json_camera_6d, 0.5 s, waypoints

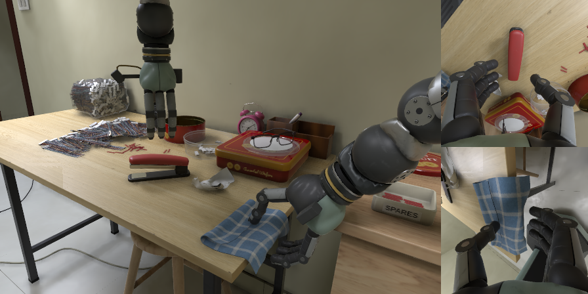R 87 152 516, -54 62 57, 64 74 -19, 52, tips 0 -35 145, 23 34 147, 0 34 146, -23 34 147. L -141 -47 686, -3 94 33, -27 -33 90, 56, tips 0 38 145, 23 -36 147, 0 -36 146, -23 -36 146. Camera 314, 2 -94 -33
{"right": {"position": [0.087, 0.152, 0.516], "rotation": [0.544, -0.261, 0.798, 0.641, 0.742, -0.194], "gripper": 0.052, "thumb": [0.000, -0.035, 0.145], "index": [0.023, 0.034, 0.147], "middle": [0.000, 0.034, 0.146], "ring": [-0.023, 0.034, 0.147]}, "left": {"position": [-0.141, -0.047, 0.686], "rotation": [-0.961, 0.066, -0.268, -0.274, -0.326, 0.905], "gripper": 0.056, "thumb": [0.000, 0.038, 0.145], "index": [0.023, -0.036, 0.147], "middle": [0.000, -0.036, 0.146], "ring": [-0.023, -0.036, 0.146]}}

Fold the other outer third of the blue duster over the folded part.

{"right": {"position": [0.091, 0.165, 0.518], "rotation": [0.551, -0.254, 0.795, 0.622, 0.760, -0.189], "gripper": 0.052, "thumb": [0.000, -0.035, 0.145], "index": [0.023, 0.034, 0.147], "middle": [0.000, 0.034, 0.147], "ring": [-0.023, 0.034, 0.147]}, "left": {"position": [-0.141, -0.047, 0.686], "rotation": [-0.961, 0.066, -0.268, -0.275, -0.327, 0.904], "gripper": 0.057, "thumb": [0.000, 0.038, 0.145], "index": [0.023, -0.036, 0.147], "middle": [0.000, -0.036, 0.146], "ring": [-0.023, -0.037, 0.147]}}
